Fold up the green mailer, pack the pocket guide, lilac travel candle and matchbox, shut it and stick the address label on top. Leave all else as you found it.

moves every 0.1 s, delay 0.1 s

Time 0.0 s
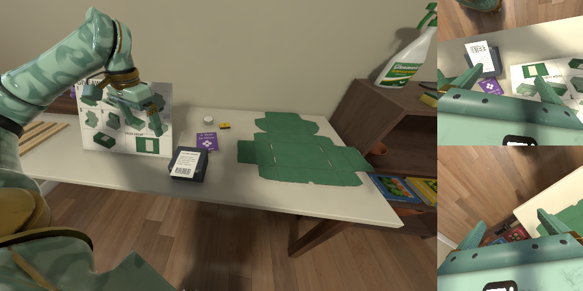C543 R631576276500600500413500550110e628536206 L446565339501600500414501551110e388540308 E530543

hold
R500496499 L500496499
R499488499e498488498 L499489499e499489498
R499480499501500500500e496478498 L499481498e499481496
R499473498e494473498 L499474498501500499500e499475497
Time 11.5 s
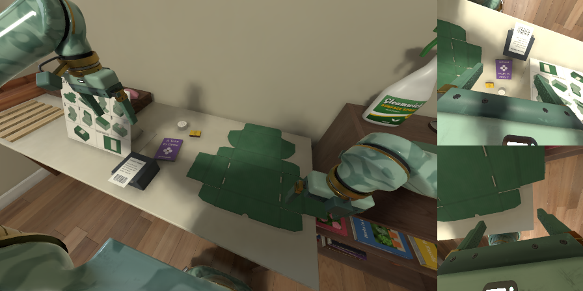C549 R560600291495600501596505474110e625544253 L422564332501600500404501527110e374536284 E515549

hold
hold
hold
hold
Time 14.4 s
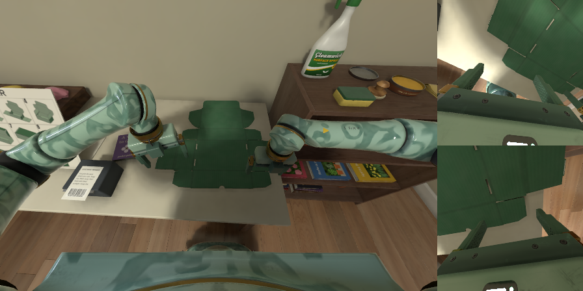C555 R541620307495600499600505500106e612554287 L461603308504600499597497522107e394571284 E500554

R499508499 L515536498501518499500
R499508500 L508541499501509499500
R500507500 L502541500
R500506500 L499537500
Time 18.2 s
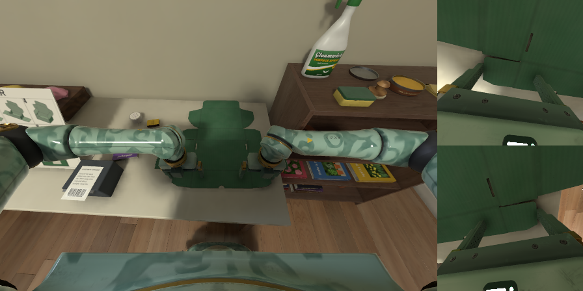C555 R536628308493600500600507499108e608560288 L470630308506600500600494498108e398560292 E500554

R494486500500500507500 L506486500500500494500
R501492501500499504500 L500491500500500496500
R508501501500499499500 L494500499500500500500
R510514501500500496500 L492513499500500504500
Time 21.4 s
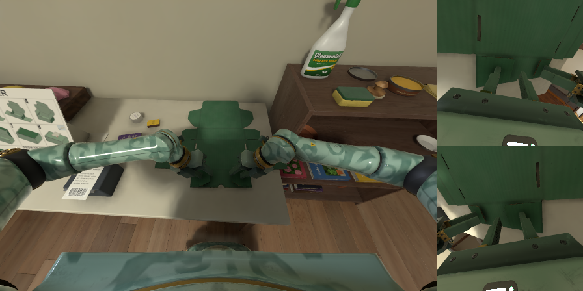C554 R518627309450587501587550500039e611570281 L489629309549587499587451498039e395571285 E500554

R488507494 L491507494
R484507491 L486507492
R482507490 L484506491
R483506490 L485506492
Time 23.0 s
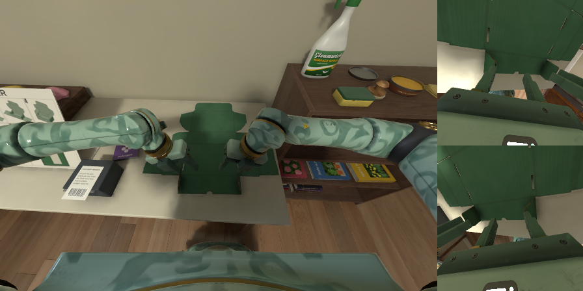C554 R511609308468595501595532499070e600560293 L473611308532595500595468499070e387556285 E500554

R520498551499500490513 L481499554500500511513
R521504550500500491500 L480504552500500510500
R520509550501500491513 L479506551500500509514
R522511551500500491500 L477508551501500508500
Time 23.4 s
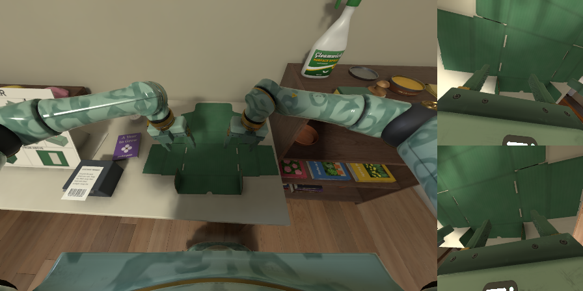C555 R519609330482598500598518499096e595552298 L465611330516599499599484499096e394551292 E500554

R523512551501500492508 L477511550501500508507
R519518541501500493500 L482520542501500507500
R513526531501500495500 L487528532501500506500
R506532517501500497500 L493534517
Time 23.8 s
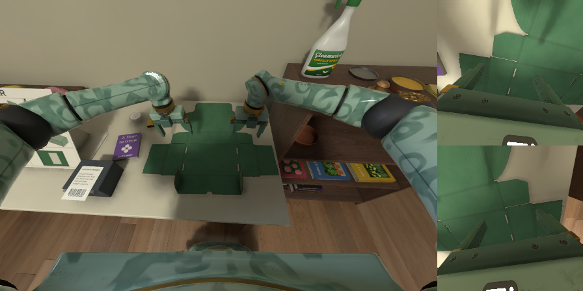C555 R527616349493600499600507499105e587550302 L457618349506600498600494498105e403552297 E500554

R503532506 L497534506e509515500
R501521501 L499522501
R501508500
hold
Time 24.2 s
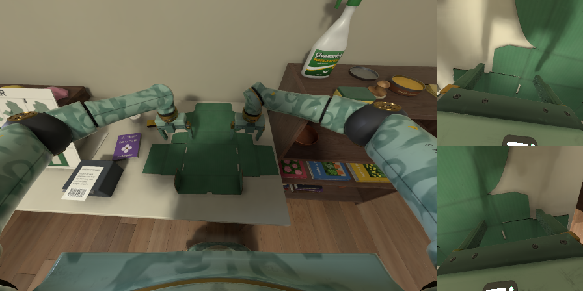C555 R529627353495600499600505499105e582556303 L456629353504600499600496498105e408558299 E500554

L500500499
hold
hold
R500505500 L503505502
R500510500500501500500 L506510504501501500500
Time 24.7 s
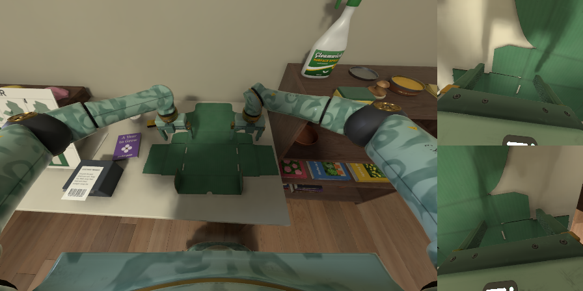C555 R529627353495600500600505499105e582556303 L456629353504600499600496498105e408558298 E500554

R498511500 L507511503
R496508500 L506508501
R492504500 L507505500500500500500
R490503500 L510504500
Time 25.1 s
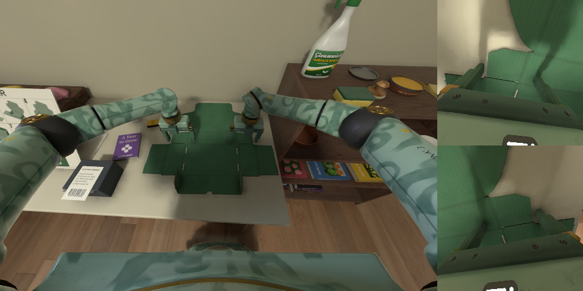C554 R528631353495600500600505498106e580558303 L458633354503600500600497498105e411561300 E500554

R490503500 L511503500
R492501500 L509502500
R493498500500500503500 L507499500500500496500
R494493500500500505500 L507495500500500495500
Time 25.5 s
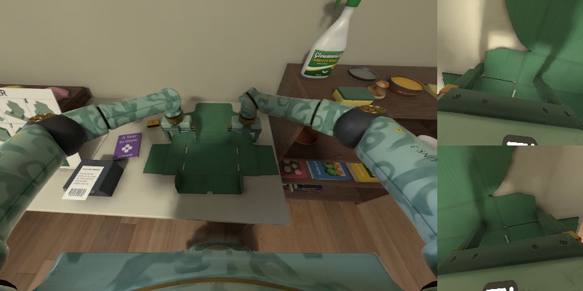C554 R526631353497600500600503498107e577558304 L459633354502600500600498498106e414561300 E500554

R494488500501499507500 L507489500500501494500
R493485499501499507500 L507485499500501493500
R493484498500500507500 L508483499500500493500
R493485498500500506500 L507485500500500493500
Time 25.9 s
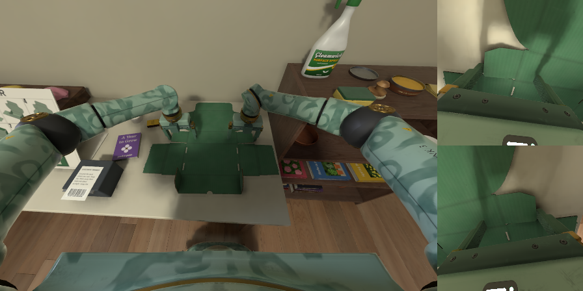C555 R526628353492600501600508498107e581557303 L460630354507600499600493498107e411560300 E500554

R500491498500499503500 L500491500500501496500
R507500498500500499500 L493500499500501501500
R509514499500500496500 L491513499500500504500
R506523500500500495500 L494522499500500505500
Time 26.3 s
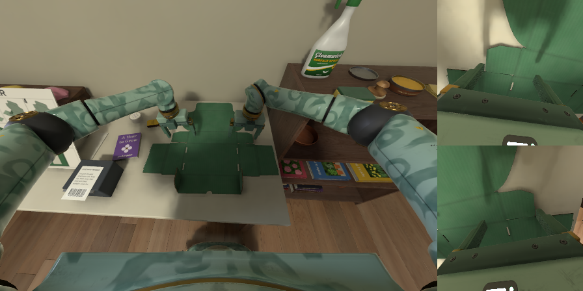C555 R527624353490599501599510498105e584556302 L459626355509600499600491497105e409558299 E500554

R500519500500500496500 L500518499500500504500
R495508499 L504508499
R491502499 L508501498
R490501499 L509500498
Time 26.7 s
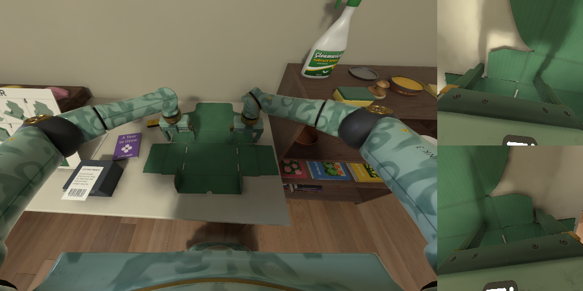C554 R528631353496600500600504498106e580558303 L458633355504600499600496497105e412561300 E500554

R493496499500500503500 L506497499500500498500
R495491499500500505500 L504492500500500496500
R495485500500500508500 L504486500500500493500
R494481500500499510500 L505481500500500490500
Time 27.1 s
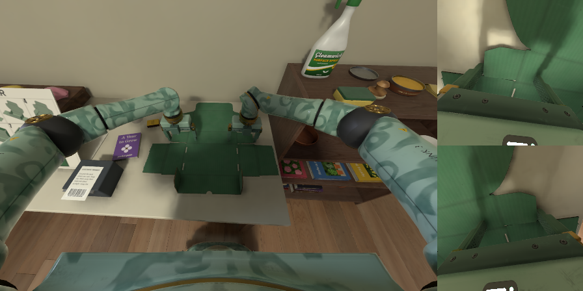C555 R526630353495600500600505498107e580558303 L459632354505600499600495498106e412561299 E500554

R492477500500499511500 L507478500500500488500
R490474499501500513500 L509474500500500487500
R486472499501500513500 L514472499500500487500e489491497
R484474499500500513489 L518473498500500487490
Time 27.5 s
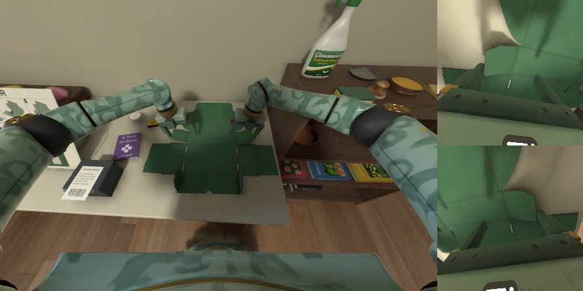C555 R525622353483598500598517498106e586556301 L461625354517599499599483498106e407559298 E500554

R482477501500500512500 L519477499500500488500
R482484501500499511475 L519484499499500489473
R483495500500499509500 L519494500500500491500
R484506499500500508480 L517504500500500492479
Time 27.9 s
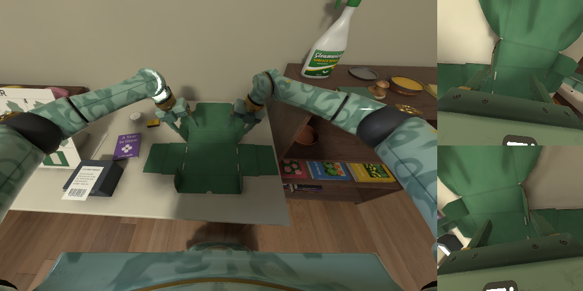C555 R518612353464593501593536499070e588556301 L469614354535594499594465498071e405557297 E500554

R485513499500500507500 L515512499500500494500
R486517499500500505490 L514517499500500495490
R488519500501500505500 L513520500500500495500
R490520500501500505500 L511521500500500495500
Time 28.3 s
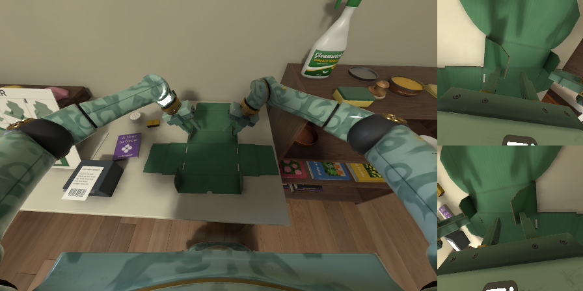C555 R512616353456590500590544499041e585562300 L475617354543590499590457498040e408562297 E500554

R493519501500501504500 L509520500500500496500
R494517501 L506517500501500497500
R496514500500500501500 L503514499
R498508499 L501508499500500500500
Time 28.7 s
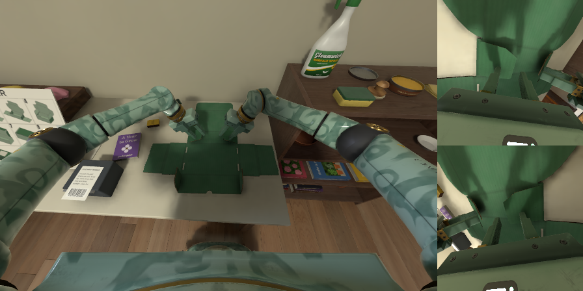C555 R508625354450587501587550498040e582567299 L479627354549587499587451498040e411568296 E500554

R502492499501500497500 L497492500500500503500
R505477498500500494504 L493478500500500507505
R506461499500500491500 L492462500500500510500e493470510
R507455497500500489513 L492456497500500511513e494465510
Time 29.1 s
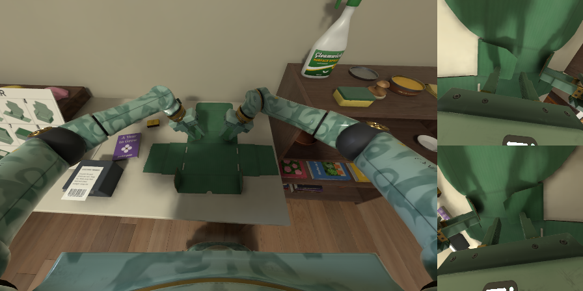C555 R508622353454589501589546499044e583565299 L478624354545589499589455498044e411566297 E500554

R516465485499500488500 L482466486500500512500
R527477472499500487511 L471480473500500513511
R536489465499500488500 L462492466500500512500
R541496465499500489506 L457499466499500510506
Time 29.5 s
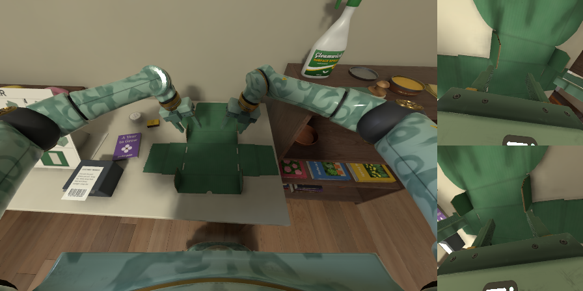C555 R515608347470595501595530498068e588553301 L471611349529596500596471498068e404554297 E500554

R546504469499500490500 L453505472499500509500
R551509473499499491504 L450508478499500509504
R551512477499499492500 L449510482499500508500
R549515480499500492500 L450512484499501508500
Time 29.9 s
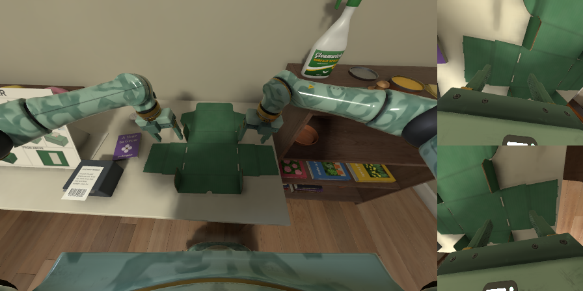C555 R534609334484599501599516498078e604549294 L451612337516599500599484498078e389551288 E500554

R540521485499500494500 L459520486499501507500
R529528491499500495500 L471527489500500505500
R517534496 L485532493
R505532499500500499505 L496531497500500501505
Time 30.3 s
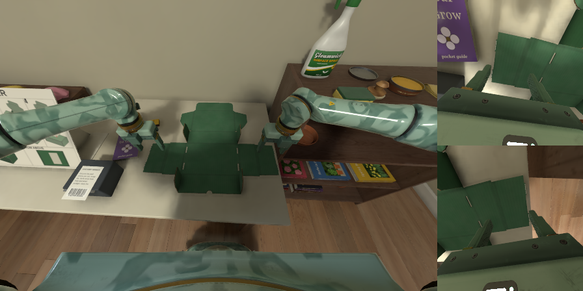C554 R550616328492600500600508498078e613550287 L435619332507600499600493497078e381553280 E500554

R500521500 L500520499
R500508500500500500497 L501508499500500500497
hold
hold
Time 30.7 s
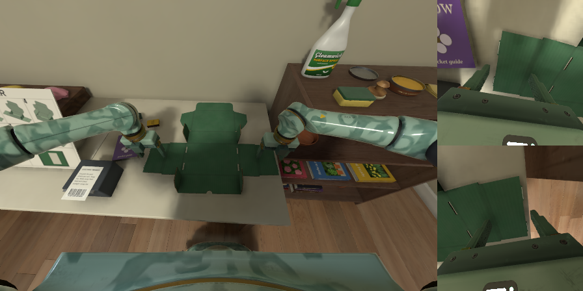C555 R552627328493600500600507498082e612554286 L433629330506600499600494497082e382557279 E500554

hold
hold
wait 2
R498505501 L501505502
R497510502501501500500 L503510504500501500500
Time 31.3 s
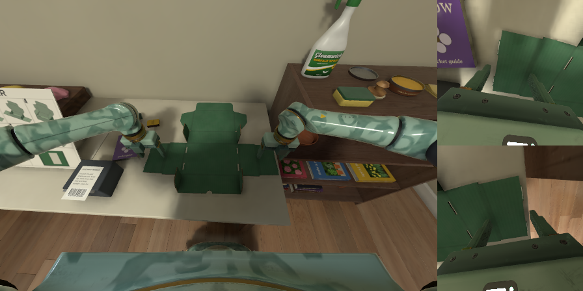C555 R552627328493600500600507498080e612554286 L433629331506600499600494497080e382557279 E500554

R496511502 L503511503
R496508500500500500500 L504507501e504501504
R495504499 L506503499
R493503499 L509502499
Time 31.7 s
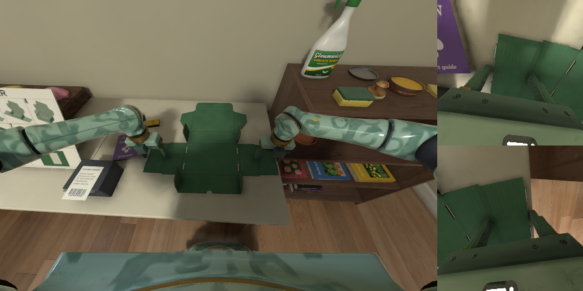C554 R551631329494600501600506498081e611557287 L434633332505600500600495497081e384558281 E500554

R492502499 L511502499
R491502499500500501500 L510501500500500499500
R492501500500500497500 L507500500500500504500
R493499499500500492500 L507499500500500508500
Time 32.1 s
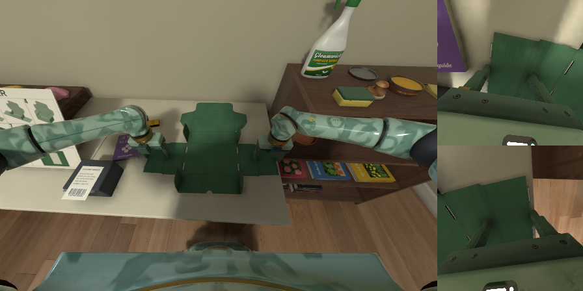C554 R550631329496600500600504497083e609557289 L436633332503600499600497497082e385558282 E500554

R492496499500499487500 L508496499500501513500
R492495500499499484500 L509495499500501516500
R491495499499500483500 L510495499500501517500
R489495499499500482500 L511495499500501517500
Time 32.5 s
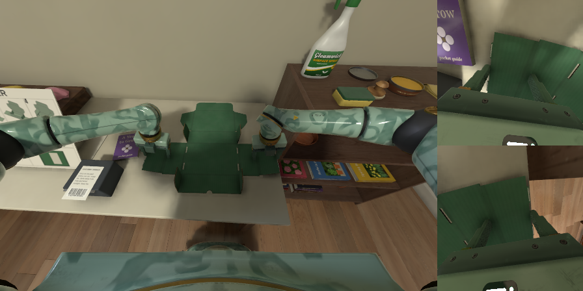C554 R549629329520598500598480497082e600553296 L436630332478598500598522498082e392556289 E500554

R487496499499499484500 L512496499500501516500
R486497499499499487500 L513497499500502513500
R487499499499499492500 L512500499500502508500
R490500500500499497500 L510501499
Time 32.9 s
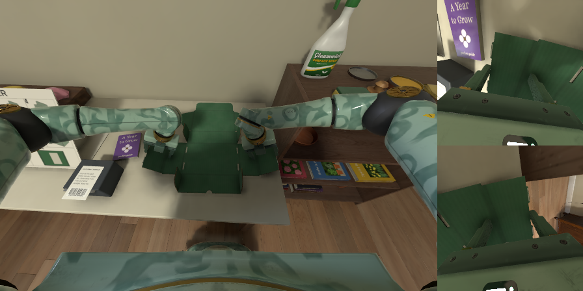C554 R546626329545589499589455497081e585548304 L438627332454589501589546498082e403553298 E500554

R498496499500500507500 L502495500500501493500
R506492499500500516508 L494489500499501485508
R510496499500500523500 L491494499499501478500
R508504498501500526520 L492504498499500473515
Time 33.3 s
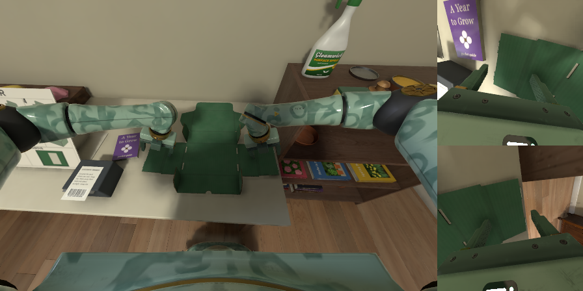C555 R548623328534594499594466498090e589546302 L437624332465594500593535497090e400551296 E500554

R502511498501500526500 L497511499499500474500
R497514499501500524500 L500514500500500476500
R497511500501500516500 L501511500501500484500
R499506499500500508500 L500506500501500492500
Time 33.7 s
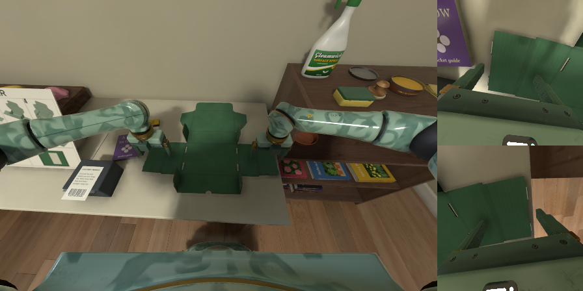C555 R549628328500600500600500497105e607554291 L436629331499600499600501497105e386556284 E500554

R500502499500500504500
L500501499
hold
hold
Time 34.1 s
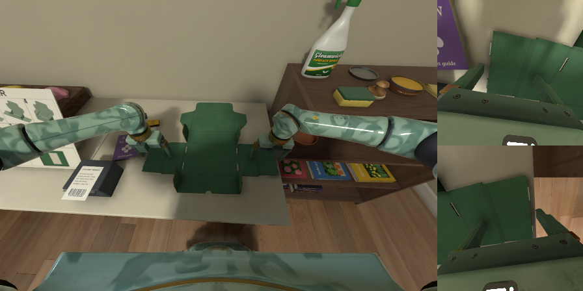C555 R549629328494600500600506498105e610556288 L436630332504600500600496496105e384557281 E500554

R499503500 L500503499
R498506500 L501506498500500499500
R496507500 L503508498
R494506500 L505507499
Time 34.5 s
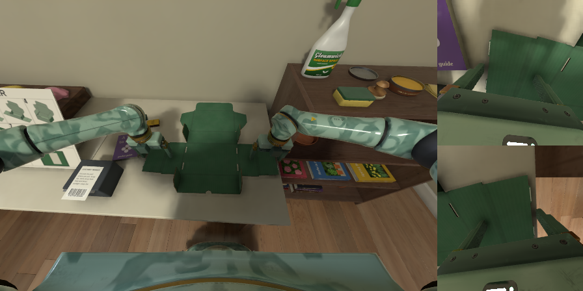C555 R548630328495600500600505498105e609556288 L436632331504600500600496497105e384558281 E500554

R493504500 L507505500
R492502500500500500500 L509502500
R492498500 L508498500
R494493500500500502500 L505493500
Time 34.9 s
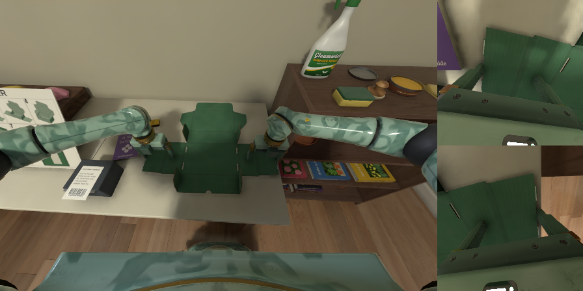C555 R546631329497600500600503497107e607557290 L438633331503600500600497497106e386559283 E500554

R495487500500500503500 L505486500500500497500
R495484499500500504500 L506482499500500496500
R493480499501500505500 L507479498500500495500
R491477499501499506500 L509476498500500494500
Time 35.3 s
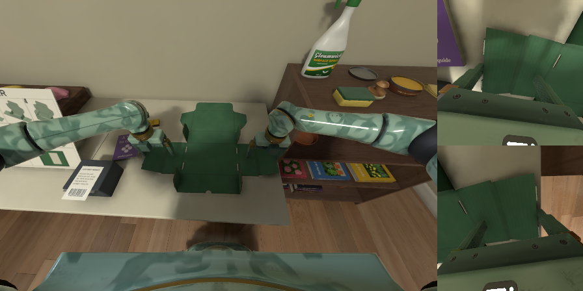C555 R545626328494600500600506497106e607555290 L439627331505600500600495497106e385557282 E500554

R487474499500500506500 L515475498500500494500
R482474500500500506489 L519476499499500494489
R478477501500500506500 L522479500499500494500
R476483500500500506474 L523483500500500493472
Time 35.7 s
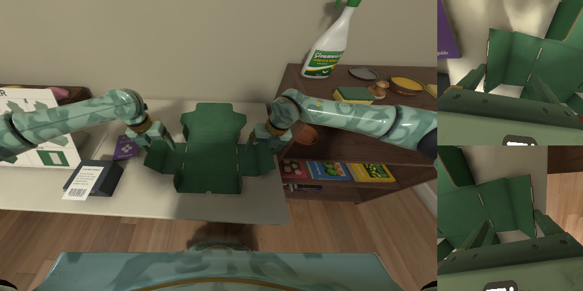C555 R541617329487599501599513497097e609552290 L444618331512599499599488497098e384553283 E500554

R478492499500500511500 L522492500500500489500
R481502499500499517479 L520501499499500484480
R484510500501499519500 L517509499499500482500e494512490
R486514501501500517490 L514514499500500483489
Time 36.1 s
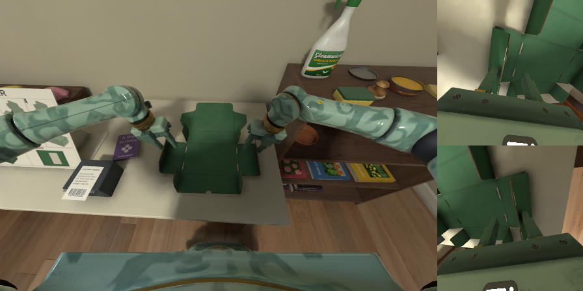C555 R532613329472596500596528498050e608555290 L453615331527596499596473497051e385555283 E500554

R488518501500501514500 L511518500500500486500
R490521500500501511500 L510521500500500489500
R492520500501500507500 L509521500500500493500
R493518501501500504500 L507519500500500496500
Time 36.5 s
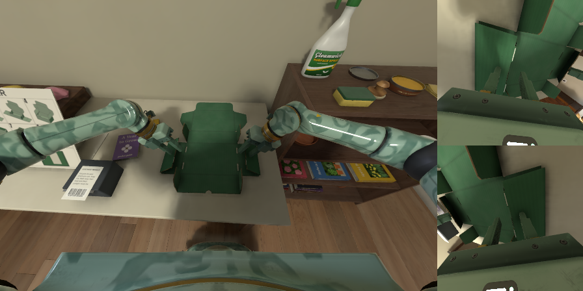C555 R527621329452588501588548497040e610564285 L458623331547588498588453497039e384561280 E500554

R495514501500500502500 L505515500
R497508500 L502509499
R500495499500500499500 L499496499
R503485499500500497505 L496485498500500502505
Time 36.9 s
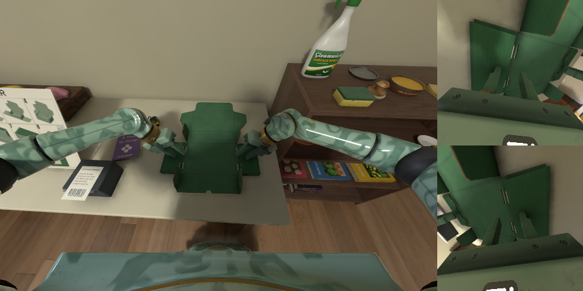C555 R525626329450587501587550498040e608568284 L460628331549587498587451497040e386565279 E500554

R508479499500500492500 L491478499500500508500
R514480499500500486495 L486480499500500515500
R519490499499500480500 L481490500501500521495
R524501500499500475483 L476500500501500525479
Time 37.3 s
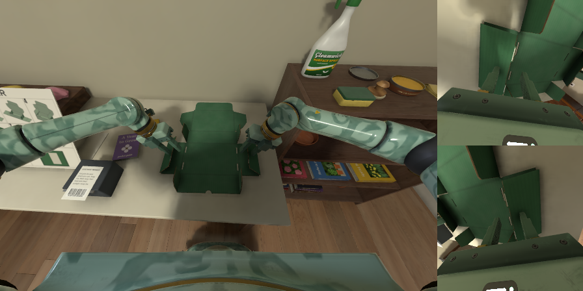C555 R529618329464593501593536498040e609561287 L455620331535594499594465497043e384559281 E500554

R529507500499500473500 L471506501501500526500
R530509500499500476476 L471509501501500524476
R520506500500500485500 L481506500500500515500
hold
